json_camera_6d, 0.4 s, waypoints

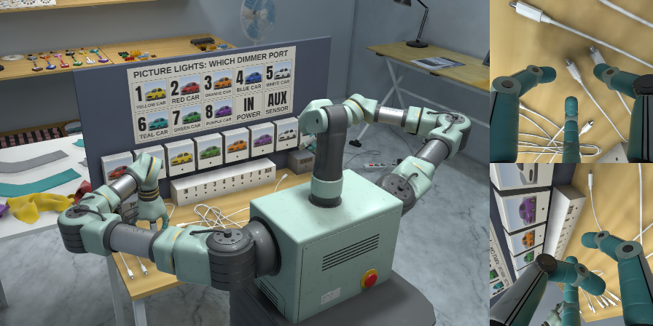R 208 -63 1661, -55 42 72, 16 90 -41, 33, tips 0 28 103, 19 11 147, -19 11 147. L -271 225 1443, -1 88 47, -98 -9 16, 47, tips 0 38 146, 25 -14 147, -24 -14 147. Base. Camera 924, 0 -88 -47
{"right": {"position": [0.208, -0.063, 1.661], "rotation": [0.822, 0.106, 0.559, 0.160, 0.899, -0.407], "gripper": 0.033, "thumb": [0.000, 0.028, 0.103], "index": [0.019, 0.011, 0.147], "middle": [-0.019, 0.011, 0.147]}, "left": {"position": [-0.271, 0.225, 1.443], "rotation": [-0.187, 0.461, -0.868, -0.982, -0.093, 0.162], "gripper": 0.047, "thumb": [0.000, 0.038, 0.146], "index": [0.025, -0.014, 0.147], "middle": [-0.024, -0.014, 0.147]}, "base": [0.000, 0.000, 0.000]}

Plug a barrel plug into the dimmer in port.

{"right": {"position": [0.146, -0.052, 1.599], "rotation": [0.767, 0.213, 0.605, 0.112, 0.884, -0.453], "gripper": 0.032, "thumb": [0.000, 0.028, 0.102], "index": [0.019, 0.011, 0.147], "middle": [-0.019, 0.011, 0.147]}, "left": {"position": [-0.271, 0.230, 1.445], "rotation": [-0.196, 0.461, -0.865, -0.981, -0.098, 0.170], "gripper": 0.022, "thumb": [0.000, 0.019, 0.146], "index": [0.015, -0.009, 0.147], "middle": [-0.015, -0.009, 0.147]}, "base": [0.000, 0.000, 0.000]}
